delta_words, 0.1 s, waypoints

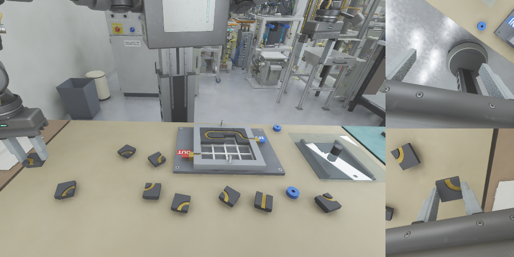R -392 332 346, 0 100 0, -99 0 -16, 38. L 417 174 675, 0 100 0, -94 0 -33, 110. Base. Camera 1265, 1 57 82, 100 -2 0

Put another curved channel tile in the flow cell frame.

R right 28 up 15 away 7 ccw 1 close 10 L right 1 B500500500
